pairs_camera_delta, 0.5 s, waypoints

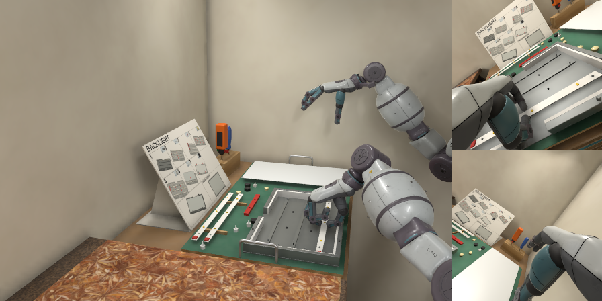R 383 -150 1664, -36 87 34, -91 -41 9, 119, tips 21 -14 152, 30 130 154, 6 130 155. L 300 234 1263, 0 96 26, 96 7 -25, 1, tips 23 -42 133, 27 -74 135, 9 -54 85. Base. Camera 599, -1 -96 -28

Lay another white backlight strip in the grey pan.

R: position x=+0 y=+0 z=+0 thumb thumb_x=+0 thumb_y=+0 thumb_z=+0 index index_x=+0 index_y=+0 index_z=+0 middle middle_x=+0 middle_y=+0 middle_z=+0 | L: position x=-3 y=-23 z=-6 grip=+3 thumb thumb_x=+0 thumb_y=+1 thumb_z=+0 index index_x=+0 index_y=-2 index_z=+0 middle middle_x=+0 middle_y=+0 middle_z=+6 | base forward=+0 left=+0 turn_left=+0.0
